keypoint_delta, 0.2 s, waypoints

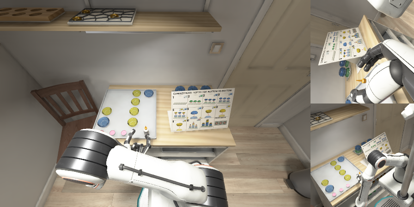R -89 693 329, 22 -9 97, 90 41 -17, 65, tips 21 23 177, 34 110 178, 9 110 178, -14 57 94, -30 55 85. Base. Head 0 50. Camera 828, 0 77 64, 100 0 0

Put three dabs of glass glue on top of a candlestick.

R509499500486533506500519500t500500500i500499500m500500500r500500500l500500500 B500500500
